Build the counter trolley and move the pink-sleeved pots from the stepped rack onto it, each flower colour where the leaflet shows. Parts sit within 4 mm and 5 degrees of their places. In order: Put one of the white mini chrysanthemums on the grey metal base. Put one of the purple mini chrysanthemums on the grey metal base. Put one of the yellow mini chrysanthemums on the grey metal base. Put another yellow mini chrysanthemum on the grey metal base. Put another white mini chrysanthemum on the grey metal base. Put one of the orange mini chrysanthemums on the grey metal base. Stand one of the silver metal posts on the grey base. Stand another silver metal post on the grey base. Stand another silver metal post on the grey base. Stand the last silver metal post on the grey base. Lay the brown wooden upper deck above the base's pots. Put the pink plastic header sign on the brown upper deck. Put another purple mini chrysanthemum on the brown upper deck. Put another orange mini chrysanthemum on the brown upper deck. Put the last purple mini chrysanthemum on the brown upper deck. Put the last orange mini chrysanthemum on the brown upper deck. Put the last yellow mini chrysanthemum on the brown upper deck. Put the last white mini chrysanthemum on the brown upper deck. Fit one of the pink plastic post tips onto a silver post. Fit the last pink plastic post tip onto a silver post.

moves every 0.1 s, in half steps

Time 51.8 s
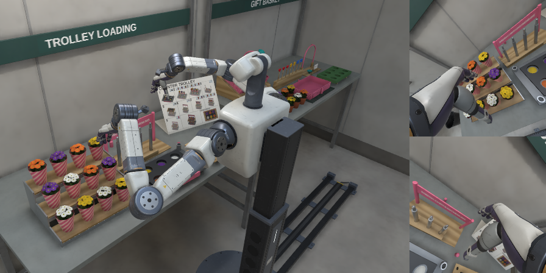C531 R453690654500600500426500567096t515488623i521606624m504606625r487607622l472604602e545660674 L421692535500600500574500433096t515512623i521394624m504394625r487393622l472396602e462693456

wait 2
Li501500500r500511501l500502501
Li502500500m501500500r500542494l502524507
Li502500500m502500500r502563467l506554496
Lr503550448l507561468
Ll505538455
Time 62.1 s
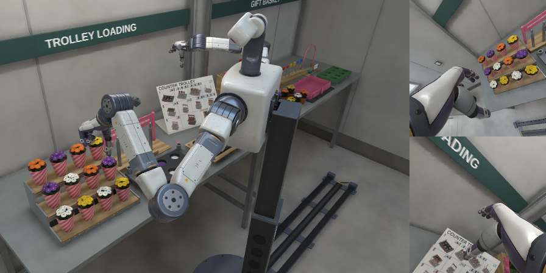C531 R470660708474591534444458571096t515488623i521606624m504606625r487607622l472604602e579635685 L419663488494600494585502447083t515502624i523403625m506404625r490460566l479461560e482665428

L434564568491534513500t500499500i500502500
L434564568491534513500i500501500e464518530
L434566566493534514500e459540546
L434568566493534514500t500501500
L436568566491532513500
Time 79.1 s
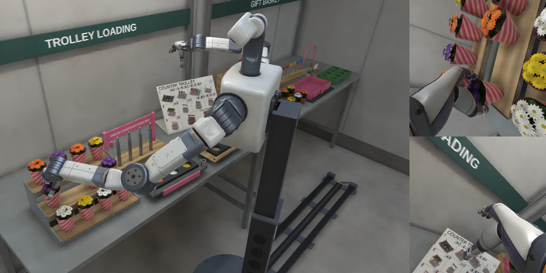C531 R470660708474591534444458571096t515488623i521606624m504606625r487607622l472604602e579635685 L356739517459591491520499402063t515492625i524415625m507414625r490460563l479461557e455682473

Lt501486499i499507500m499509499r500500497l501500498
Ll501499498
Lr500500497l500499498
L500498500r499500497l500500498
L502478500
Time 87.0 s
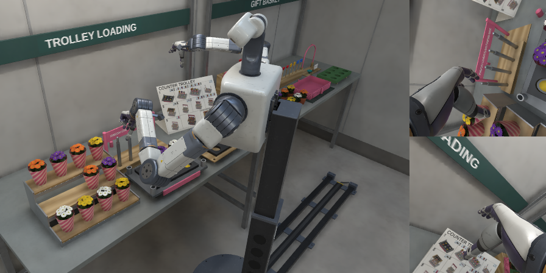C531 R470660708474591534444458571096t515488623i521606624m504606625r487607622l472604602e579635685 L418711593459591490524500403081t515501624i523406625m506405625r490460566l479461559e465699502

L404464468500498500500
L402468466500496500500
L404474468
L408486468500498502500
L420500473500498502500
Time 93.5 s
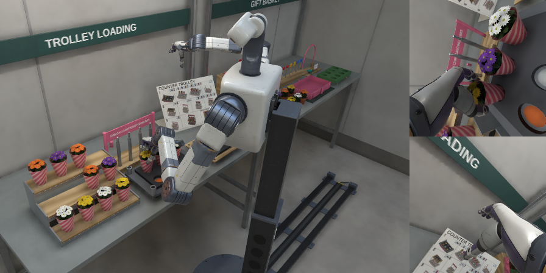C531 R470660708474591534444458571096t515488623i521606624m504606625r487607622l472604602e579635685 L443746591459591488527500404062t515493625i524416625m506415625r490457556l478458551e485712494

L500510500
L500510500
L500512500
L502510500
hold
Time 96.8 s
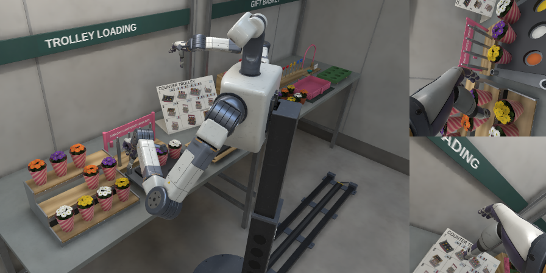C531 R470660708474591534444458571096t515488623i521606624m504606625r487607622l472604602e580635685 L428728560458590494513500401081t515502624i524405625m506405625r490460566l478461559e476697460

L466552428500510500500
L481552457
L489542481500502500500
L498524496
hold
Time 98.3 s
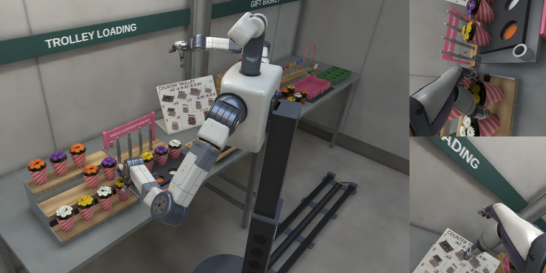C531 R470660708474591534444458571096t515488623i521606624m504606625r487607622l472604602e579635685 L422753547458591497507500400081t515502624i524405625m506405625r490460566l478461559e482697454

hold
hold
Lt500488500i500511500m500512500
Lt500497500i500501500m500502500
Lt500492500i500503500m500503499r500500498l501500499
Lt500497500i500504500m500505500r500500501l501500500
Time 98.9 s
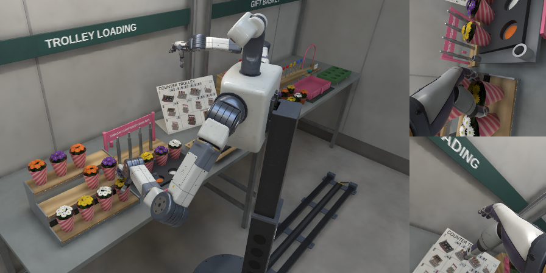C531 R470660708474591534444458571096t515488623i521606624m504606625r487607622l472604602e579635685 L422753547458591497507500400069t515494625i524410626m506410625r490460565l479461559e482697454

Li500504500m500505500r500500501
Lt500501500i500504500m500505500l500500501
Lt500499500i500500499m500501500
Lt500492500i500503500m500503500r500500498l500500499
Lt500486499i500505500m500505499r500500497l500500497
Lt500485499i500506500m500507499l501500497
Lt500485499i499507500m500509499r500500497l501499497
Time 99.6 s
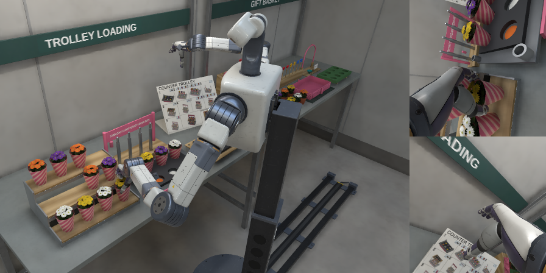C531 R470660708474591534444458571096t515488623i521606624m504606625r487607622l472604602e579635685 L422753547458591497507500400063t515492624i524415625m506413625r490460563l479461557e482697454

Li499508500m500510499r500500497
Lr500500497l500500498
Lr500500497l500500498
hold
L500484500t500485499r500499497l500499498
L502458500
L513436511
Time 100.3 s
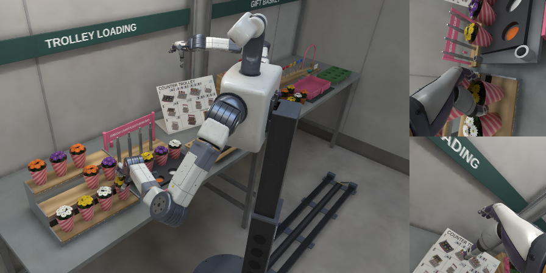C531 R470660708474591534444458571096t515488623i521606624m504606625r487607622l472604602e579635685 L422751547458591497507500400062t515492624i524415626m506414625r491459558l479460553e481696453

L534428528r499499498l500499499
L555436546500502500500
L570446560
L580460569500502500500m500508499r500498499l500499499
L584472571500502500500
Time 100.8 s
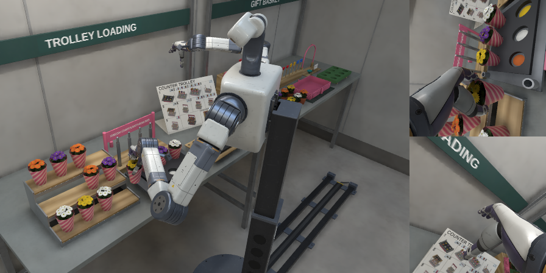C531 R470660708474591534444458571096t515488623i521606624m504606625r487607622l472604602e579635685 L437734559457590498505500400062t515492624i524415626m506414625r490458556l478458551e481700459

L586480573500504500500
L588486574
L588490572500502498500
L588494574500502498500
L586498573500504500500
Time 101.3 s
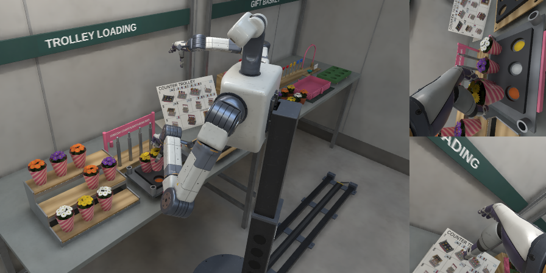C531 R470660708474591534444458571096t515488623i521606624m504606625r487607622l472604602e579635685 L460731579458591499503500400062t515492624i524415626m506414625r490457556l478458551e487711478

L586502573
L588508574500502500500
L586514571500502500500
L586522569500504500500
L580530565
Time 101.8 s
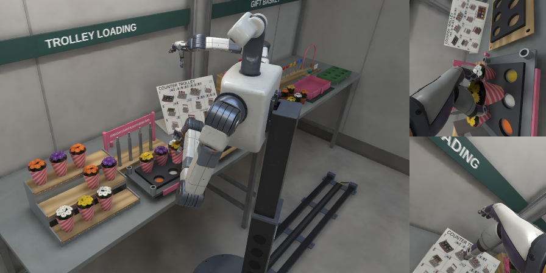C531 R470660708474591534444458571096t515488623i521606624m504606625r487607622l472604602e579635685 L483734598458591499501500400062t515492624i524415626m506414625r490457556l478458551e499717497

L563538552
L538542532
L517534513500502500500
L506518502
hold
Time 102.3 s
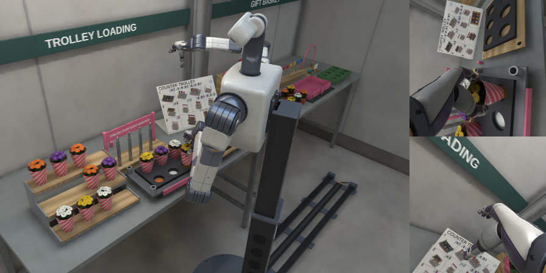C531 R470660708474591534444458571096t515488623i521606624m504606625r487607622l472604602e579635685 L492742605458591500500499400062t515492624i524415626m506414625r490457556l478458551e505719503

hold
hold
L500502502
L500506502
L500508502
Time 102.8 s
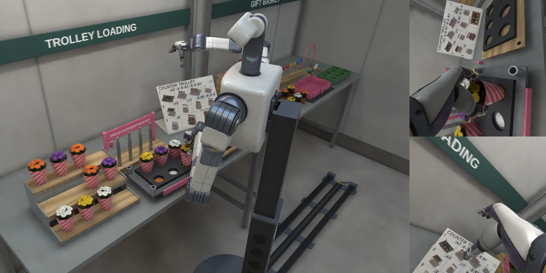C531 R470660708474591534444458571096t515488623i521606624m504606625r487607622l472604602e579635685 L492743606458591500500500400062t515492624i524415626m506414625r490457556l478458551e505719503

L500510500
L500512500
L500512500
L500512500
L500512500
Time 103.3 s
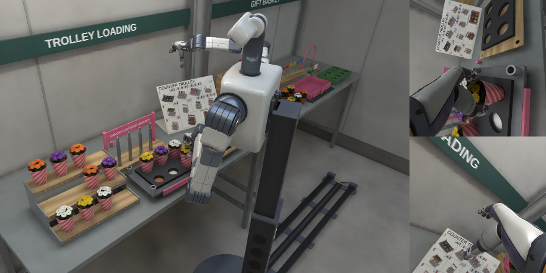C531 R470660708474591534444458571096t515488623i521606624m504606625r487607622l472604602e579635685 L492746606458591500500500400062t515492624i524415626m506414625r490457556l478458551e506719502

L500512500
L500510500
L500510500
L502508500
hold
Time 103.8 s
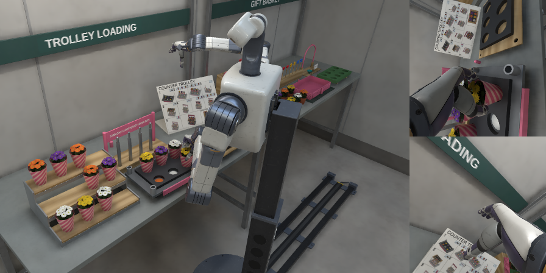C531 R470660708474591534444458571096t515488623i521606624m504606625r487607622l472604602e579635685 L492748606458591500500500400062t515492624i523416626m506414625r490457556l478458551e506719501

hold
Lt502485499i500506500
Lt501493500i500503500m500504500
Lt500501500i500499500m500499500
Lt500502500i500497500m500498500
Lt500504500i500495500m500496500
Lt500508500i500491500m500491500r500502502l500501502
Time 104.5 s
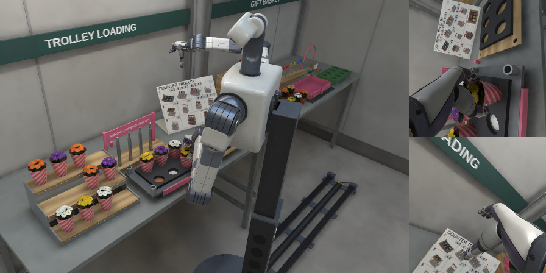C531 R470660708474591534444458571096t515488623i521606624m504606625r487607622l472604602e579635685 L492749606458591500500500400068t514495624i524412626m506412625r490457556l478458551e506719501

Lm500493500r500501504l500501503
L498500500t501504500r500502507l501502506
Ll500501503
Lr500500504l501502503
Lr500500502l501501503
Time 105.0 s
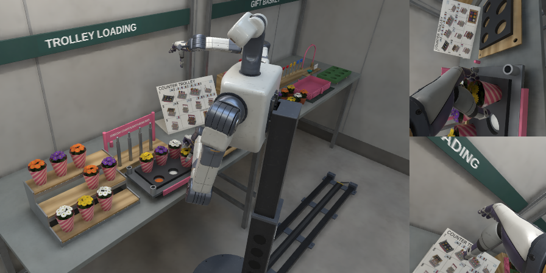C531 R470660708474591534444458571096t515488623i521606624m504606625r487607622l472604602e579635685 L492749606458591500500500400081t515501624i524405626m506405626r490459563l478461557e506719501

Lr500500502l501501503
hold
Lr500500502l500500501
L500482500r500501501
L500454500
L492432494
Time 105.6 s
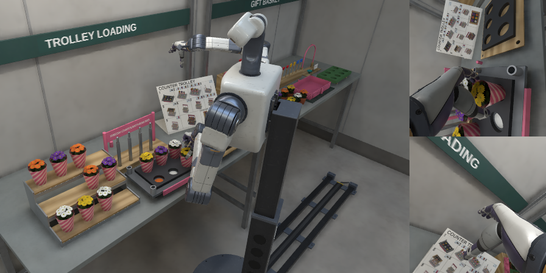C531 R470660708474591534444458571096t515488623i521606624m504606625r487607622l472604602e579635685 L492743606458591500499500400081t515501624i524405626m506405626r490460566l479461559e506719502

L479422481500498500500
L458426461
L439438444500496500500
L424456433
L418466427500496500500
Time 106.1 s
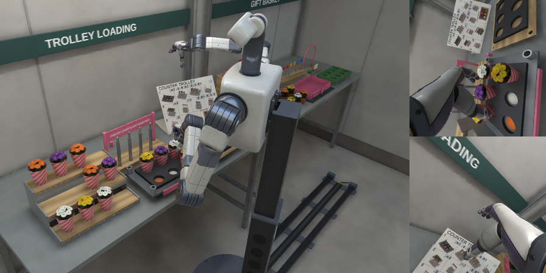C531 R470660708474591534444458571096t515488623i521606624m504606625r487607622l472604602e580635685 L478727593458591499502500400081t515501624i524405626m506405626r490460566l479461559e498717497

L419474425500496500500
L418482427498494500500
L418488427
L418490427500496500500
L417492425500496500500
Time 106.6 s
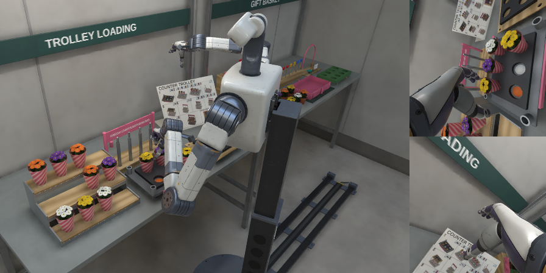C531 R470660708474591534444458571096t515488623i521606624m504606625r487607622l472604602e580635685 L456722573458591498506500400081t515501624i524405626m506405626r490460566l479461559e487711478

L417496425500494500500
L417498425
L415500423500496500500
L415502423500494500500
L419504425
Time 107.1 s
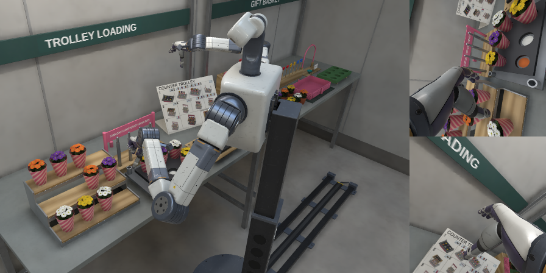C531 R470660708474591534444458571096t515488623i521606624m504606625r487607622l472604602e580635685 L434722553458591496510500401081t515501624i524405626m506405626r490460566l479461559e482700459

L417506425500496500500
L417508425500496502500
L417510425500494502500
L417510425
L419512425500496500500
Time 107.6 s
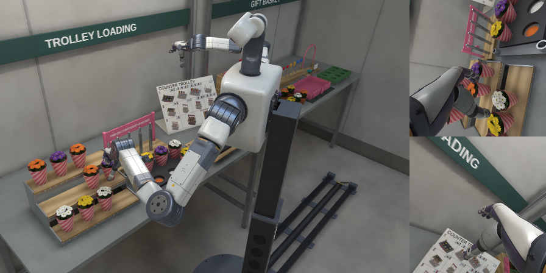C531 R470660708474591534444458571096t515488623i521606624m504606625r487607622l472604602e580635685 L411724533458591494514500401081t515501624i524405626m506405626r490460566l479461559e479688446

L417514425500496500500
L418516427500496500500
L418518427500496500500
L418520427500494500500
L420524427
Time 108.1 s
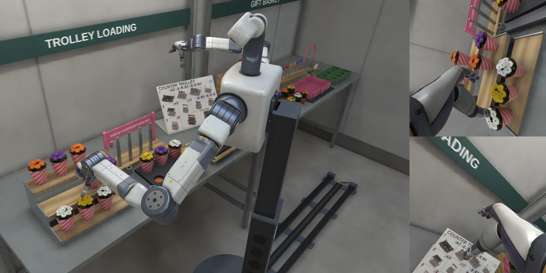C531 R470660708474591534444458571096t515488623i521606624m504606625r487607622l472604602e579635685 L389729513459591493518500402081t515501624i524405626m506405626r490460566l479461559e476682442

L422530429498496502500
L426536433498496500500
L443540448500496500500
L466540470
L487530485
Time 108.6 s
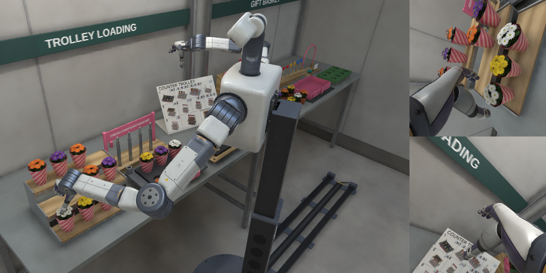C531 R470660708474591534444458571096t515488623i521606624m504606625r487607622l472604602e579635685 L375739500459591492520500402081t515501624i524405626m506405626r490460566l479461559e471683448

L496512496
hold
hold
L500504500
L500518500
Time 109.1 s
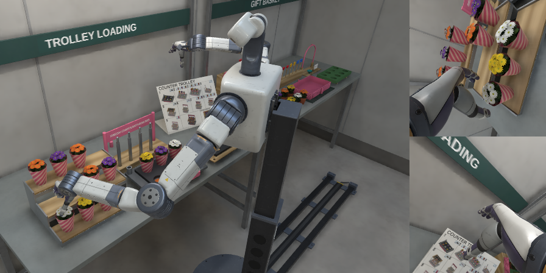C531 R470660708474591534444458571096t515488623i521606624m504606625r487607622l472604602e579635685 L374740499459591491520500402081t515501624i524405626m506405626r490460566l479461559e471684449

L498534500
L498548500
L500552500
L500546500
L500534502
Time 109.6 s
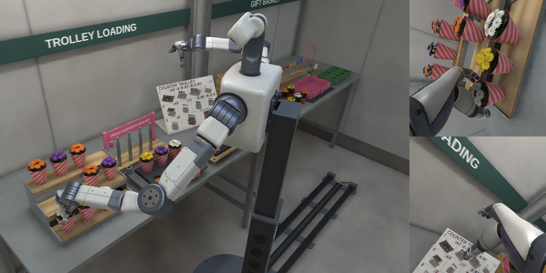C531 R470660708474591534444458571096t515488623i521606624m504606625r487607622l472604602e579635685 L374752499459591491520500402081t515501624i524405626m506405626r490460566l479461559e471688454

L500518500
hold
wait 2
L500500500
Lt500494500i500505500m500506500
Lt500497500i500499500m501500500
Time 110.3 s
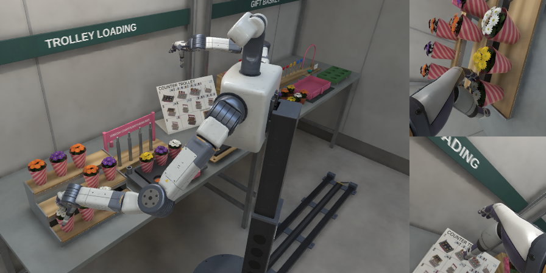C531 R470660708474591534444458571096t515488623i521606624m504606625r487607622l472604602e579635685 L374753499459591491520500402076t515498624i524408626m506408626r490460566l479461559e471689455

Lt500494501i500502501m500502500r500500499l500500499
Lt500496500i500504500m500505500r500500501l500500501
Li500510500m500505500
Li500508499m500505499r500500501l500500501
Lt499497500i500503500m500505500
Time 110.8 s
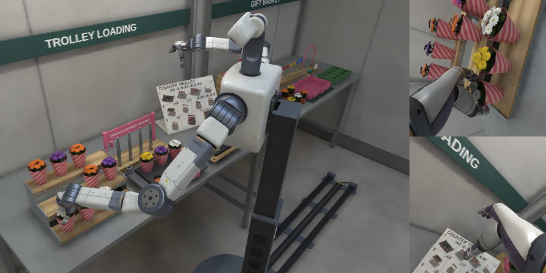C531 R470660708474591534444458571096t515488623i521606624m504606625r487607622l472604602e579635685 L374753499459591491520500402066t516495624i524415625m506413625r490460567l478461560e471689455

Lt500498500i500499500m500501500
Lt500492500i500501500m500502500r500500498l501500498
Lt501487500i500505500m500505499r500500497
Lt500486500i499506500m500507499r500500497l501500497
Lt500486499i499508500m500509499r500500497
Lt500486499r500500497l501500497
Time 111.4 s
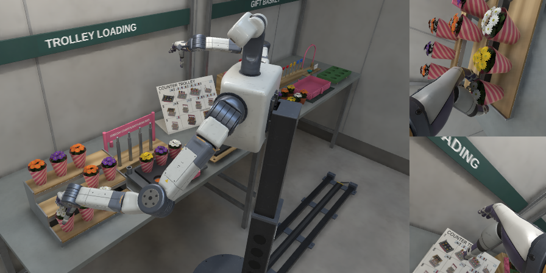C531 R470660708474591534444458571096t515488623i521606624m504606625r487607622l472604602e579635685 L374753499459591491520500402062t516492625i524415626m506414625r490460562l479461556e471689455

Lr500500497
Lr500500497l500500498
L500496500r500500497l500500498
L500472500
L500444500r500499498l500499498
L500416500
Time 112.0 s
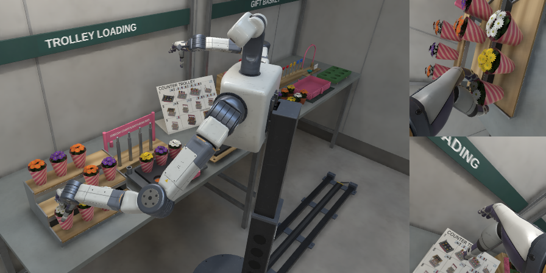C531 R470660708474591534444458571096t515488623i521606624m504606625r487607622l472604602e579635685 L374748499459591491520500402062t516492625i524415626m506414625r491460559l479461553e471687452

L502400500
L504400500r499499499l500499499
L508414506
L523432523
L545446543r500499499l500499499
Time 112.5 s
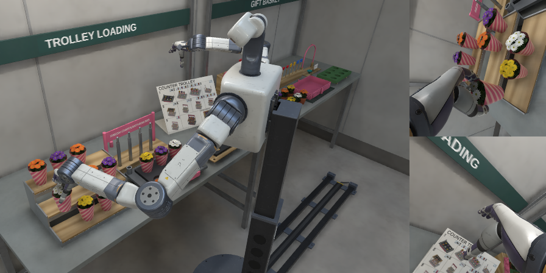C531 R470660708474591534444458571096t515488623i521606624m504606625r487607622l472604602e579635685 L376724501458591491521500402062t516492625i524415626m506414625r490459557l478459552e471679444

L567464558
L576476567
L582486573r500499499
L582494573
L583498575
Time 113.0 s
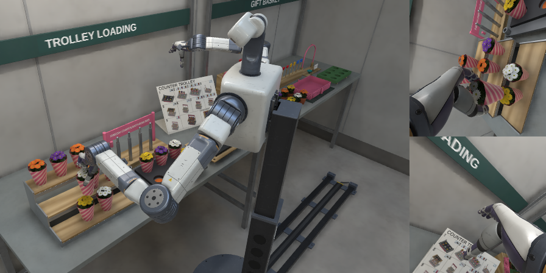C531 R470660708474591534444458571096t515488623i521606624m504606625r487607622l472604602e579635685 L396718519458591491521500402062t516492625i524415626m506414625r490458556l478458551e475679441

L582502573
L583504575
L583506575
L582508573
L582512573
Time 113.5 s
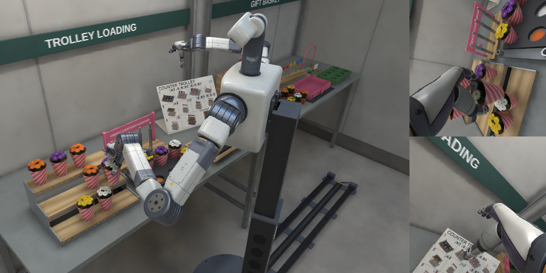C531 R470660708474591534444458571096t515488623i521606624m504606625r487607622l472604602e579635685 L418720538459591491520500402062t516492625i524415626m506414625r490457556l478458551e478688447

L582512573e517558553
L580514573
L584516573
L582516573
L582518573
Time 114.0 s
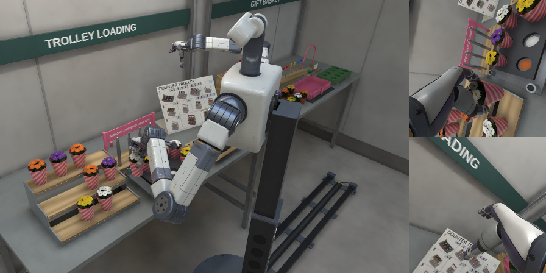C531 R470660708474591534444458571096t515488623i521606624m504606625r487607622l472604602e579635685 L440724558459591491520500402062t516492625i524415626m506414625r490457556l478458551e483703463

L580520571
L580524571
L580526571
L578528571
L578532569
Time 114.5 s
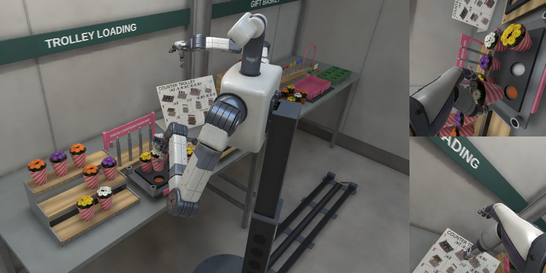C531 R470660708474591534444458571096t515488623i521606624m504606625r487607622l472604602e579635685 L461730577459591491520500402062t516492625i524415626m506414625r490457556l478458551e492714481

L574540565
L568544560
L548544541
L525538522
L510524507
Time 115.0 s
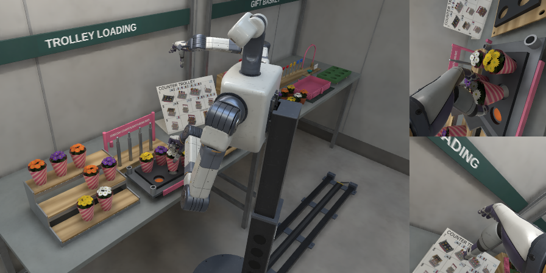C531 R470660708474591534444458571096t515488623i521606624m504606625r487607622l472604602e579635685 L476741590459591491520500402062t516492625i524415626m506414625r490457556l478458551e503718491

hold
hold
L500500500
hold
L500504502
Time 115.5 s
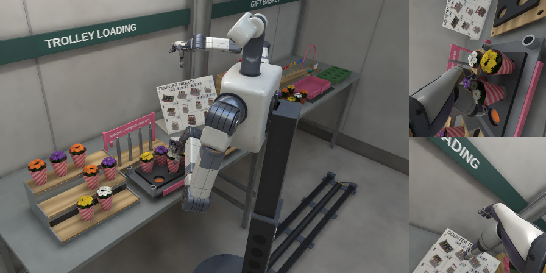C531 R470660708474591534444458571096t515488623i521606624m504606625r487607622l472604602e579635685 L476742590459591491520500402062t516492625i524415626m506414625r490457556l478458551e503718491

L498508502
L498510502
L500512500
L500512498
L500512500
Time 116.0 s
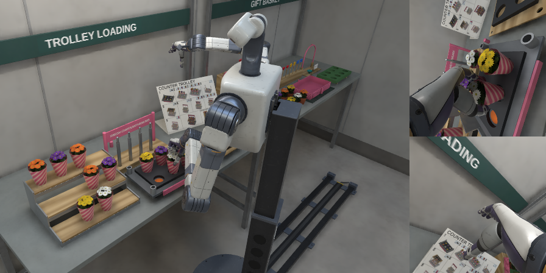C531 R470660708474591534444458571096t515488623i521606624m504606625r487607622l472604602e579635685 L476745590459591491520500402062t516492625i524415626m506414625r490457556l478458551e503718490

L500510500
L500510500
L500512500
L500512500
L500510500
